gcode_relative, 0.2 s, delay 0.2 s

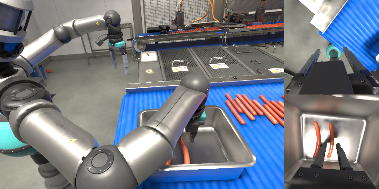R 350 -425 75, 12 12 -98, 71 -71 0, 32. L 435 6 184, 0 0 -100, 0 -100 0, 80. Camera 5 -622 510, 56 63 -54, 71 -70 -8

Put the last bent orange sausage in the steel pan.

T1 G91 G1 X13.1 Y5.6 Z27.4 A0.0 B-0.8 C0.0 S31.8
